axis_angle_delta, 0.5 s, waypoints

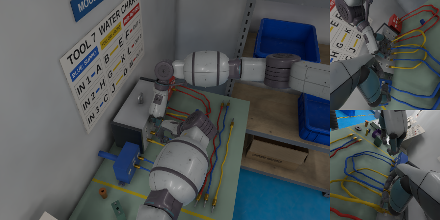R 776 -146 97, 9 -14 -99, -23 96 -16, 1, tips 26 42 133, 28 71 136, 9 56 78. L 653 -12 144, 17 37 -91, -91 42 0, 13, tips 24 -35 134, 26 -82 135, 9 -54 93. Base. Camera 308 430 961, 42 -54 -73, -80 -60 0

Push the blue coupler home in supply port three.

right position: 0.3 0.1 0.7; rotation: 0.75 -0.61 0.26 9.4; gripper: 0.2; thumb: 0.0 -0.1 0.0; index: 0.1 0.1 0.0; middle: 0.0 0.0 0.0
left position: -0.1 -0.1 0.1; rotation: 0.65 -0.73 -0.19 0.1; gripper: 1.3; thumb: 0.0 0.0 0.0; index: 0.0 0.0 0.0; middle: 0.0 0.0 0.0
base: 0.0 0.0 0.0
